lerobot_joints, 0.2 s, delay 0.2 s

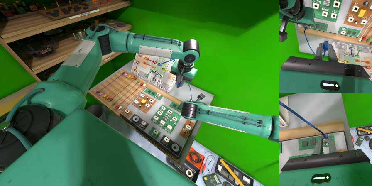R joints 80 17 -113 101 34 -75 -71, 612 -26 91, 63 -7 -77, -10 -99 0, 17. L joints 92 30 -94 100 82 -83 65, 613 87 266, 17 -2 -99, 10 99 0, 17. Torso joints 759. Base. Head 32 50. Camera 122 42 706, 54 34 -77, 53 -85 0
{"right_j1.pos": 80.1, "right_j2.pos": 17.1, "right_j3.pos": -113.1, "right_j4.pos": 101.0, "right_j5.pos": 33.6, "right_j6.pos": -75.5, "right_j7.pos": -71.2, "right_grip.pos": 15, "left_j1.pos": 92.2, "left_j2.pos": 29.7, "left_j3.pos": -93.7, "left_j4.pos": 99.9, "left_j5.pos": 82.4, "left_j6.pos": -82.8, "left_j7.pos": 65.0, "left_grip.pos": 16, "t1.pos": 759.5, "forward.pos": 0.0, "left.pos": 0.0, "turn_left.pos": 0.0, "pan.pos": 32.1, "tilt.pos": 49.8}

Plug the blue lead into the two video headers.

{"right_j1.pos": 80.0, "right_j2.pos": 16.9, "right_j3.pos": -113.1, "right_j4.pos": 100.9, "right_j5.pos": 33.5, "right_j6.pos": -75.6, "right_j7.pos": -71.1, "right_grip.pos": 0, "left_j1.pos": 92.2, "left_j2.pos": 29.7, "left_j3.pos": -93.7, "left_j4.pos": 99.9, "left_j5.pos": 82.4, "left_j6.pos": -82.8, "left_j7.pos": 65.0, "left_grip.pos": 0, "t1.pos": 759.5, "forward.pos": 0.0, "left.pos": 0.0, "turn_left.pos": 0.0, "pan.pos": 32.1, "tilt.pos": 49.7}
